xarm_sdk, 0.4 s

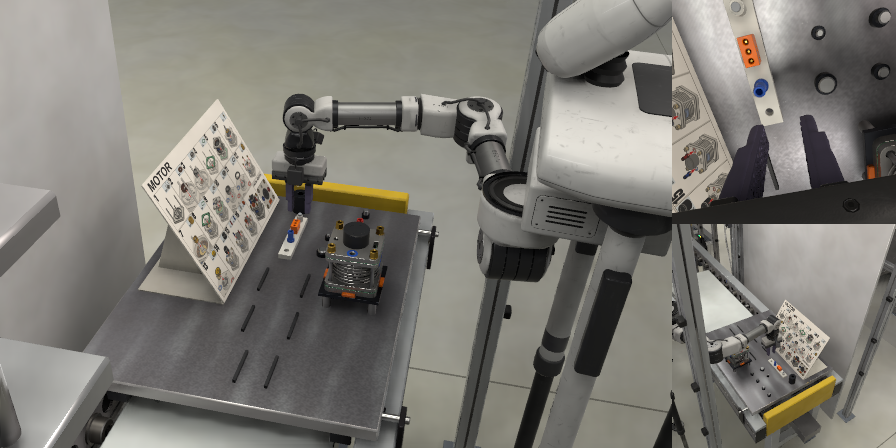R 700 -273 122, -1 1 -100, -100 -8 1, 28. Base. Camera 281 991 965, 21 -80 -56, -96 -28 3
arm.set_servo_cartesian([699.7, -273.3, 121.8, 179.5, 0.6, -85.5])
arm.set_gripper_position(215)
base.move(0.0, 0.0, 0.0)

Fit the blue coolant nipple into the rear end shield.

arm.set_servo_cartesian([723.8, -283.7, 83.0, 180.0, 0.3, -85.5])
